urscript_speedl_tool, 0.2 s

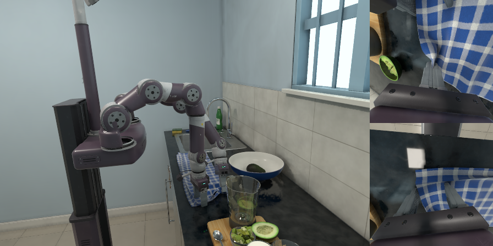R 39 599 946, 3 100 4, -38 -3 93, 64. L 160 588 1003, 6 90 -43, -13 43 89, 4. Camera 1513, -1 24 97, 100 6 0

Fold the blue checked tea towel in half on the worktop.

speedl(in_tool([-0.001, 0.011, 0.000, -0.02, 0.02, 0.01]), a=5) # right
rq_move(99) # right
speedl(in_tool([0.000, 0.000, 0.000, 0.00, 0.00, 0.00]), a=5) # left
rq_move(255) # left
